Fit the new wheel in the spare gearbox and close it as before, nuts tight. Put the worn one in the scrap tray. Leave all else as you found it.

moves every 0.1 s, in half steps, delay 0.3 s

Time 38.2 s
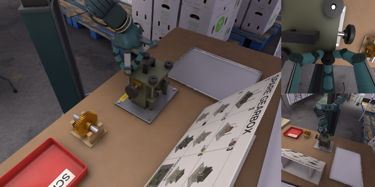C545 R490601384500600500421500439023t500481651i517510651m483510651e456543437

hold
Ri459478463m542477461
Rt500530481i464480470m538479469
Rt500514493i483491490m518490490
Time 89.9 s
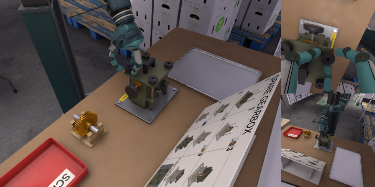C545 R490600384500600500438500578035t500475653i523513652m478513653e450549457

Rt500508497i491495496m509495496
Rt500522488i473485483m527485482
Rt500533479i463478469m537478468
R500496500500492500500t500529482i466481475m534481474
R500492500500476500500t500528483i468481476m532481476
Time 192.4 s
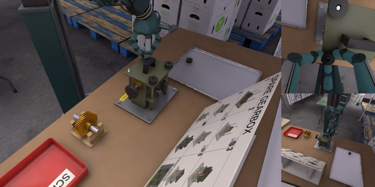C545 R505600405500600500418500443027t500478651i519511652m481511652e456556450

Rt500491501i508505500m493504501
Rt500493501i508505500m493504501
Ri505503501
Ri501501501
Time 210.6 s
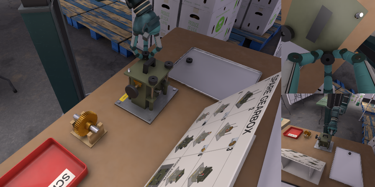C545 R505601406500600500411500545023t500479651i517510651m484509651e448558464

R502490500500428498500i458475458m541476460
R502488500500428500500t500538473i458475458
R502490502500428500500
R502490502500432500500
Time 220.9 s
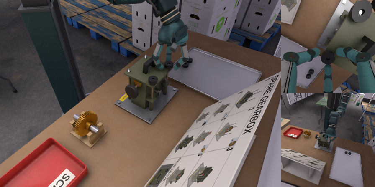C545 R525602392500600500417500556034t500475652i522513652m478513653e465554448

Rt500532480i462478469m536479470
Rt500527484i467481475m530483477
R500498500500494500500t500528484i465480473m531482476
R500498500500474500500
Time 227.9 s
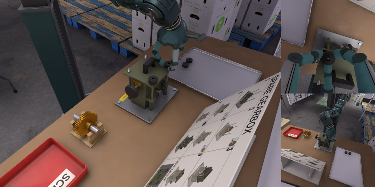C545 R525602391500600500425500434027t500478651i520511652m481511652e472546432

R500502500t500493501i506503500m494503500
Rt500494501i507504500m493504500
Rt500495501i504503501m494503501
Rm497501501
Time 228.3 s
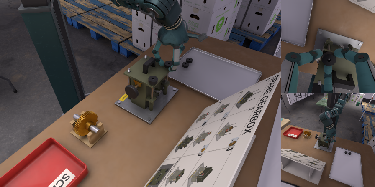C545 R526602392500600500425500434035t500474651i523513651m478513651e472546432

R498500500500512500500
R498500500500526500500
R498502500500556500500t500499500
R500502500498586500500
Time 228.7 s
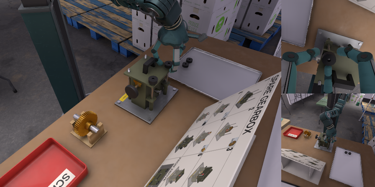C545 R526602392500600500423500436045t500470652i527516652m473516652e472546433

R500500502498602500500m499501501
R498502504500606500500
R500502504500604500500
R502502502498602500500
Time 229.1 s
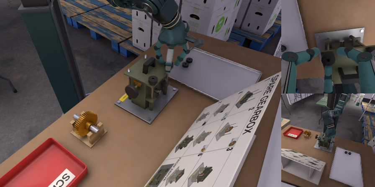C545 R525602391499600500401499489046t500469652i527516652m473516652e467551441

R504500498498570498500
hold
R500500500498504500500m501500500
hold
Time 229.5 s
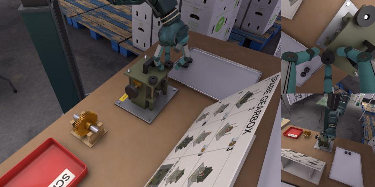C545 R526602391500600501416500555046t500469652i527516652m472516653e465553447

hold
R500500500500500500500t500501500i499500500m502499499
Rt500506500i494497500m507496499
Rt500511501i490494501m511494500
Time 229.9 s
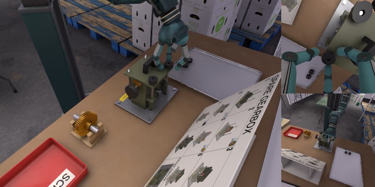C545 R526602391500600500418500557046t500469652i527516652m473516653e465554448

Rt500511500i490494500
Rt500508497i490494496m510494496
Rt500518490i475486484m524486484
R500502500500498500500t500527483i465480473m534480473
R500500500500470500500t500531480i462478468m537479468
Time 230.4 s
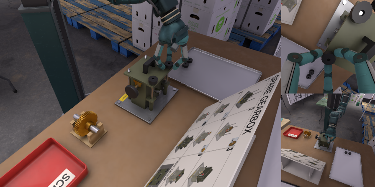C545 R526601391500600500418500557028t500478653i520512653m481511653e465553448

R500500502500436500500t500535475i458475459m542476459
R500500502500418500500t500535475i457475459
R500498502502412500500m542476458
R500498502502412500500
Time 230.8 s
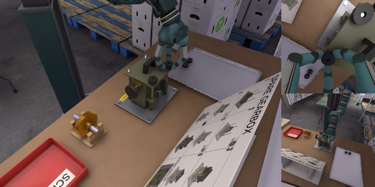C545 R525602391500600500410500543023t500480651i518510651m483510651e465553446

R500498502500414500500
R500498502500414500500
R500498502500416500500
R500498502502444498500
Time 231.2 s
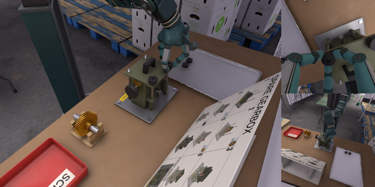C545 R526602391499600500402500478023t500481650i518510651m483510651e468550438

R500498502502478498500
hold
hold
Rt500522488i470483479m530483479
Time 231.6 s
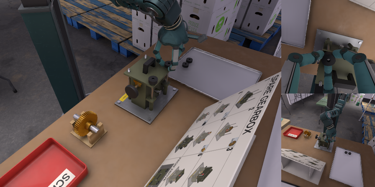C545 R526602391500600500425500434023t500481650i518510651m483510651e472546432

Rt500504499i494497498m506496498
Rt500499500i501500500m500500501
Rt500499500m499500500
Rt500499499i501500499m499500499
R500502500t500498499i501500499m499501499
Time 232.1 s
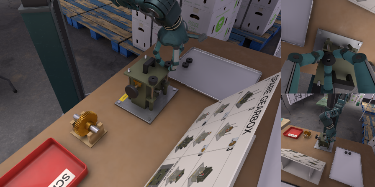C545 R526602391500600500426500433025t500480651i519511652m482511652e472546432

Rt500492501i505503500m494504500
Rt500491502i507504501m492505501
Rm491505501
Ri503502501m492504501
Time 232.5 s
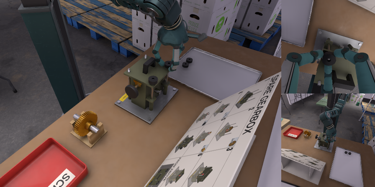C545 R526602392500600500425500433030t500478650i521512651m480512651e472546432

R498500498500506500500
R500500500500518500500t500499500m496503501
R500500500500540500500
R500500502500572502500
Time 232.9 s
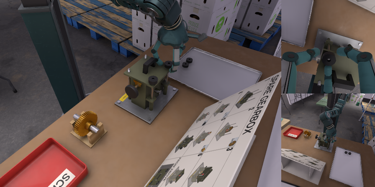C545 R526602391500600500425500434046t500470652i527516652m472516652e472546432

R498502502500596500500m500500501
R498502504498604500500m502499501
R498502504498604500500m503498500
R500502502498604500500m503498500
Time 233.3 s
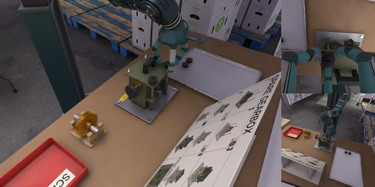C545 R526602391499600501405500470049t500469652i528516652m469518653e468550439

R504500500498588498500
R504500500498548498500
hold
hold
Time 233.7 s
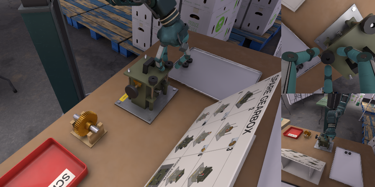C545 R525602392500600501411499546046t500469652i527516652m472516653e465553447

Ri499499500m502499500
Rt500506501i494496500m507496500
Rt500511501i490494500m511494500
Rt500511500i490494500
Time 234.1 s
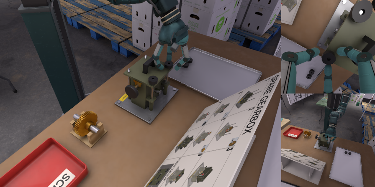C545 R526602392500600500418500557046t500469652i527516652m473516653e465554448

Rt500506500i495497500
Rt500505498i494497498m506496497
Rt500520490i476486485m524486484
Rt500531481i464479471m537479470
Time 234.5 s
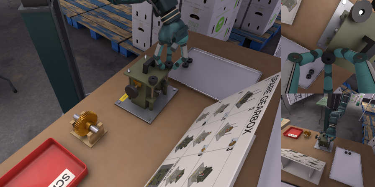C545 R526601392500600500418500557028t500478653i520512653m481511653e465554448

R500500500500498500500t500528483i466480474m532482475
R500500500500470500500
R498498500502436500500t500528483i464479472m533481474
R498498500502418500500t500530482i463479471m534480473
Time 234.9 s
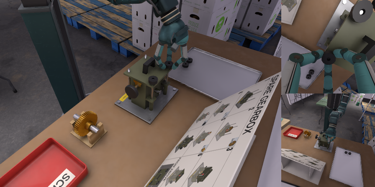C545 R526602392500600500417500556023t500480652i519511652m484509651e465554448

R498498498500414500500t500530481i462478469m535480471
R498498498500412498500i463478470m535480472
R498498498502412498500
R500498498502414500500
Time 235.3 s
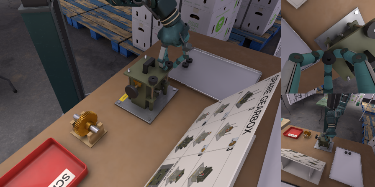C545 R526602392499600500400499503023t500481652i519511652m484509651e466552443

R500500498500416500500
R502500498500442500500i462478469m535480471
R502498498502478500500t500530481m536480471
R502498498502496500500i462478468m536480470
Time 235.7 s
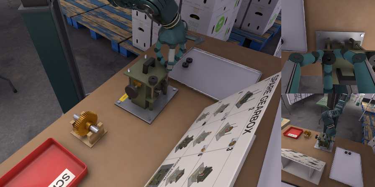C545 R525602392500600499419500442023t500481651i519511652m484509651e471547434

Rm536480471
R502500500t500526485i466480475m532483477
Rt500512495i484491492m515492492
Rt500499500i500500501m500500501
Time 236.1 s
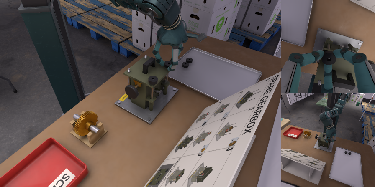C545 R525602392501600500425501434023t500481651i519511652m484509651e472546433

Rt500499500i501500500m499500500
R502500500t500499500i501501500m499501500
Rt500499499i501501499m499501499
Rt500496499i503502499m497502499
Rt500491500i507504500m491505500
Rt500492501i506503500m490506500
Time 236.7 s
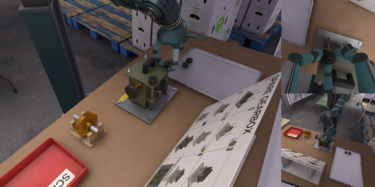C545 R526602392500600500425501434029t500478652i521512652m481511652e472546433

Rm494504501
hold
R500500498500510500500
R500500498500526500500t500499500
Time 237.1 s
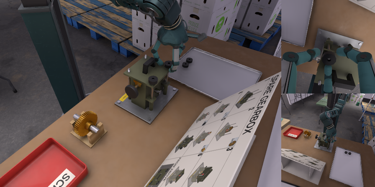C545 R526602392500600500425501434045t500470652i527516652m473516652e472546432

R500500500500556502500
R498500502498586502500
R500500502498602500500
R500500502498604498500
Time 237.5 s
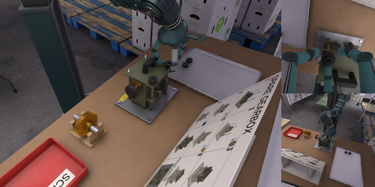C545 R526602391499600501412500453046t500469652i528516652m473516652e470548435

R500500502500604498500
R500500502500602500500
R502500500498570500500
hold
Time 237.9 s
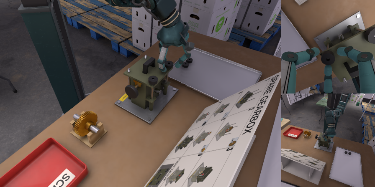C545 R525602391500600501404500529047t500469652i528516652m473516652e465553445

R500500502500504500500
hold
Rt500501500m501499500
Rt500506500i495497500m506496500
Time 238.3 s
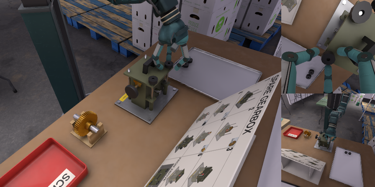C545 R525601391500600500418500557047t500469652i528516652m473516652e465554448

Rt500511500i491495500m510494500
Rt500511500i491495500m510494500
Rt500504500i492495500m505497500
Rt500499500i496498500m504498500
Rt500512495i486492493m515491492
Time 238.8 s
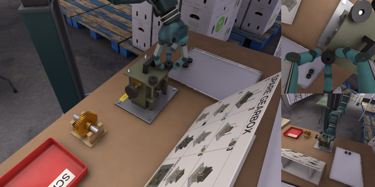C545 R525601392500600500418500557029t500478652i521512652m481511653e465554448

R500502500t500527486i470483479m531482478
R500502500500498500500t500532481i465480472m536479470
R500500500500470500500t500530482i466480474m534480472
R500500500500436500500i467481474m534480473
R500500500500418500500t500530482i467480474
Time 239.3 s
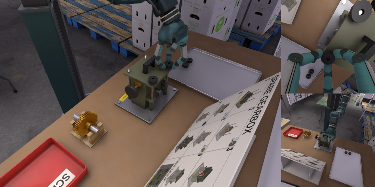C545 R525602392500600500417500556024t500479652i518510652m483510652e465554448

R500500500500414500500t500532480i465479471m536479470
R500500500500414500500i464479470m536478469
R502500502500414500500
R502500502502412500500
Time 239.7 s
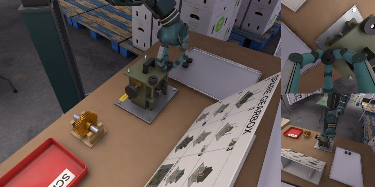C545 R525602392500600500401500511023t500480652i518510651m484509651e466552443

R504500502502414500500
R504498502500444500500t500532479i463478469m537478468
R504498504500478500500i463478469m537478468
Ri463478469m537478468
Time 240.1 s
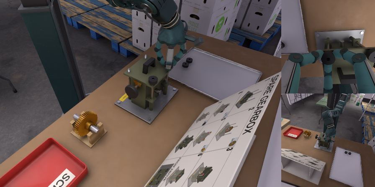C545 R525602391500600500415500448023t500480652i518510651m484509651e471547434

Rt500533479i463478468m538477467
Rt500529483i466480474m534480473
Rt500513494i484490491m516490491
Rt500499500i500500501m500500501
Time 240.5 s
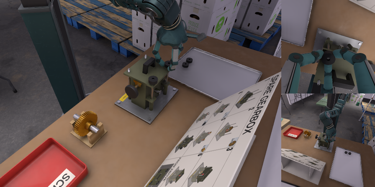C545 R525602391500600500425501433023t500480651i518510651m484509652e472546432

Rt500499500i501500500m499500500
Rt500498500i501500500m499501500
Rt500498500i501500499m499500499
R502502500t500495500i502501499m497502499
Rt500493500i506503499m492505499
Rt500493501i507504500m491505500
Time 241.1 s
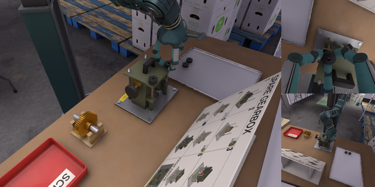C545 R526601392501600500426501433029t500478652i522512653m481511653e472546433

Ri504503501m494503501
R498500498500502502500m498501501
R498500498500512502500t500499500
R498500498500526500500t500499500
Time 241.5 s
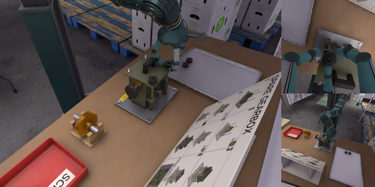C545 R526602392500600500425501433044t500471652i527516652m473515652e472546433

R498500500498556500500
R500500500498586500500
R500500502500600500500
R500500502500606500500
